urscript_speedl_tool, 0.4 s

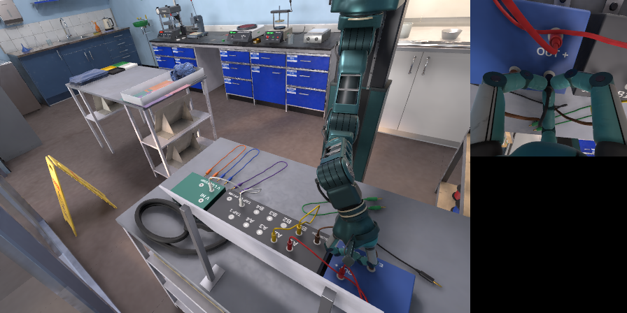R 225 610 338, 5 100 1, -50 2 87, 8, tips 0 -11 135, 11 6 136, -11 6 136. Base. Camera 1503, -7 60 79, 99 12 0

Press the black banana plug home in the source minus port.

speedl(in_tool([-0.003, 0.002, 0.015, 0.00, 0.00, 0.00]), a=5)
rq_move(255)
set_thumb([0.000, 0.003, 0.000])
set_index([-0.002, -0.002, -0.003])
set_middle([0.003, 0.000, -0.001])
set_base([0.000, 0.000, 0.000])
